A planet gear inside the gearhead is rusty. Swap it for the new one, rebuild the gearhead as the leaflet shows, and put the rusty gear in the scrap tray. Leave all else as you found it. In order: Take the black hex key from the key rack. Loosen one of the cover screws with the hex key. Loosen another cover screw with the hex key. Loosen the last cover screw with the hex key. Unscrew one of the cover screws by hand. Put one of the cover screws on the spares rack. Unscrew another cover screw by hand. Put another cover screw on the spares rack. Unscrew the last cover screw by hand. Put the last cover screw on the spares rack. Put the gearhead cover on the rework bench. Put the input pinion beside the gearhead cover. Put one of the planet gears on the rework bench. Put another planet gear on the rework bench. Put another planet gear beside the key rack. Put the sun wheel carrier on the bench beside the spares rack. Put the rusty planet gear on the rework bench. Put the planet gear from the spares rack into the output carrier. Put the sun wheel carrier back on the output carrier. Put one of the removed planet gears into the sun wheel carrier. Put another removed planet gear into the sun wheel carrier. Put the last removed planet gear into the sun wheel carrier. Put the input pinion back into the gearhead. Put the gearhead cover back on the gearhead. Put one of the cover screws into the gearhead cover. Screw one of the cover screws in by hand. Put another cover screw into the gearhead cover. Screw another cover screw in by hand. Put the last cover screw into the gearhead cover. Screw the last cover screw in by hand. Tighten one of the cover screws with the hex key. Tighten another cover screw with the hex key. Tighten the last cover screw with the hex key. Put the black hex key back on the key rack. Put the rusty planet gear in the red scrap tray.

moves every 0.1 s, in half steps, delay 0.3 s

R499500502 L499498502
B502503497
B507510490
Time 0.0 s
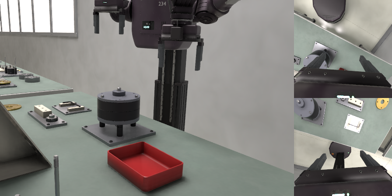C513 R461497521500600500411500546110e433399592 L526522454500600500589500453110e593443482

B514520480
B522530470
L506504494 B528539463
R506500493 B533545457
B536548452
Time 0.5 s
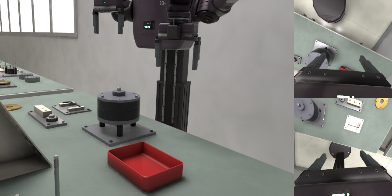C513 R461496520500600500413500549110e436399589 L523521450500600500587500451110e591443475

B538550449
B537550449
B536548451
B533544455
B528539462
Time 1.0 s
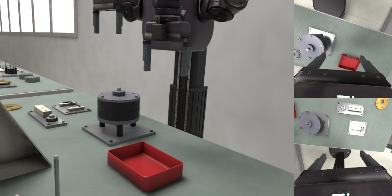C513 R463497500500600500424500565110e449399576 L511522420500600500576500435110e583443438

R500498507 B522531469
B516522478
B509512488
hold
hold
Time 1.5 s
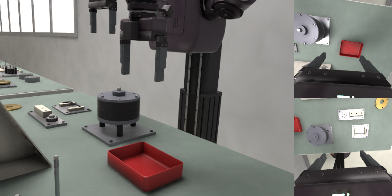C513 R461497486500600501434499575110e459399563 L497522400500600501566500425110e570443404

hold
hold
hold
hold
hold
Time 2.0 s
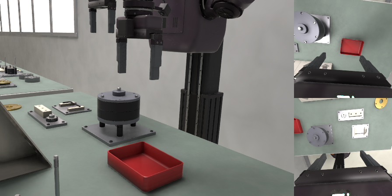C513 R460496486500600500435500576110e460399561 L495521399500600500565500424110e568443400

hold
hold
L481500505497500505500e487492503
L458504505490500510500
L434508507485500517500
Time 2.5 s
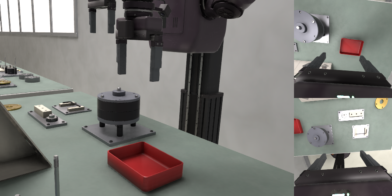C513 R460497485500600500435500576110e460399561 L495522398500600500565500424110e568443400

L416512511482500522500
L409510511479500525500
L409508511479500525500
L409506508479500525500e449500510
L409508508479500525500
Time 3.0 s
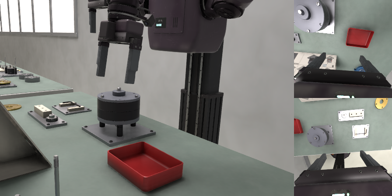C513 R460497485500600500435500576110e460399561 L479524399487598488565500424110e562442400

L409506508480500526500
L409506508480500526500
L409504508477500526500
R501500502 L409504511477500526500e436512523
L409506511479500525500
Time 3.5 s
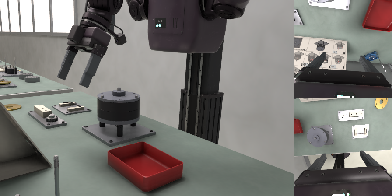C513 R460497485500600500435500576110e461399561 L456527401467590472565500424110e548444403

L415506509479500525500e442534521
L431506507483500521500e457544514
L453504505488500514500e472540507
L477500503493500508500
L496498501
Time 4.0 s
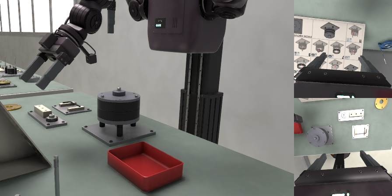C513 R460497485500600500435500576110e461399561 L429529403447572454565499424110e531449408

hold
hold
hold
hold
hold
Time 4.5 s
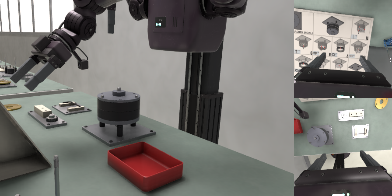C513 R460497485500600500435500576110e460399561 L424529403444567451566500425110e528454409

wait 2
R498506504500506500500 L513492507502506496500
R492512509500514500495e479516496 L524488514504512492494
R487520513500520500500e464526500 L532486521507518487500
R483526517500526500491e456530499 L540484527509522480490
R479530519500530500500e453530499 L545480528511524478500
R479530519500530500497e454532501 L545480528511524478486
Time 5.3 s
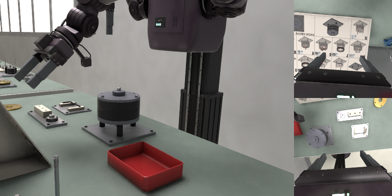C513 R459498486500600500439500579110e458400561 L427528405444569455562499422110e530452408

R481530518500528500500e456536502 L545480528511524478500
R481530518498528501496e457538504 L545480528511524478496
R481530518500528503500e460538504 L547480529509524480500
R479530519501528502497e464538503 L547480529508524478496
R481530518500530500500 L547480529510524477500
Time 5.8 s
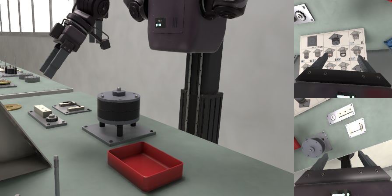C513 R453506490501600500462500593098e446409563 L438524412451583474543497410096e539447405

R480528516500530500496 L547480527511524478500
R480528516500528500500e475530504 L544488523505526483500
R480528516500528500496e471540508 L539498520499530486495
R481530518498530501500 L535504518496532488500
R481530518498530501497 L535502518496532488497
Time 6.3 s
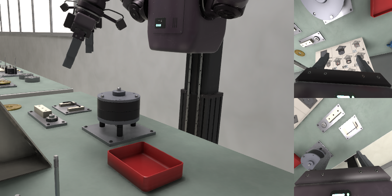C513 R447515495500600500489500599087e438418565 L450518420464593492520499402088e545442404

R481528518501528502500 L536502520497532490500e504486502
R481528518501528502496e482528507 L536502520497532490500
R484532518500528500500 L537502517497530490500
R484536518500528500493e483538511 L535502518496530488495
R483544514498528501500 L535500518496532488500
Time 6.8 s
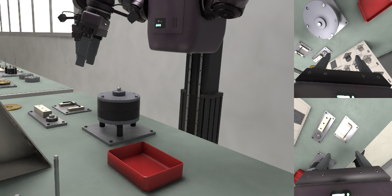C513 R441523499500600500517500599080e432426568 L460519425474597499490496401080e548439404

R484554512498530501493e479540499 L538502518497532490500
R487558513500530500500e478546498 L537502517497530490500
R489558512500528500492e479554499 L537504517496532488495
R489558512500528500500e483554501 L537504517496532488500e497480512
R487558513500528500493e486554501 L538502518497532490497e500470516
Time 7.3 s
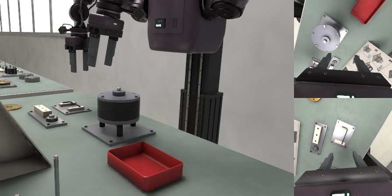C513 R435535503500600500544500590062e427436571 L469519430484599502460495408075e549437405

R487560513498530501500 L538500518497530490500
R489556512498528501497e490544500 L535500515495530491500
R489546509501522502500e493544501 L530502512497524493500
R492532506500516500500 L522500508498516494500e495494507
R498514504498508501500e498522504 L514500504499510496500
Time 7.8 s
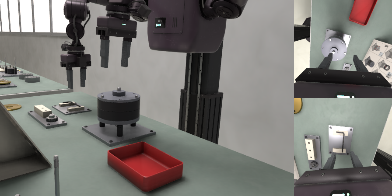C513 R431552506500600500567500575047e423450572 L479520434495600501434497425067e550431407

L506498501499504498503
R504500502 L503502500500500500500
R503498500500500500500
hold
L503498500500500500503
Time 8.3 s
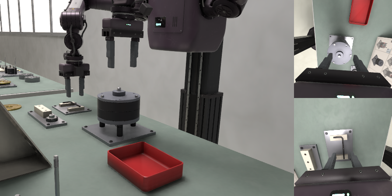C513 R429560508500600500576500565044e422458574 L483521436500600499424499435067e549429408

L503498500500500500496
R503498500
hold
hold
hold
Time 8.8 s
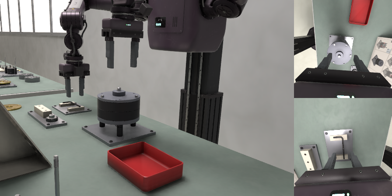C513 R429560508500600500576500565044e422458574 L483521436500600500424500435068e549429408

hold
R504498499
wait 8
R504504502500500500496
R506510501500502500489
R504520499
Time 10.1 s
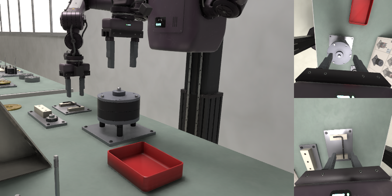C513 R430560508500600500576500565044e422457573 L483521436500600500424500435066e549429408

R506524498500502500482
R506526498
R506526498500502500492
R503520498
R503514500
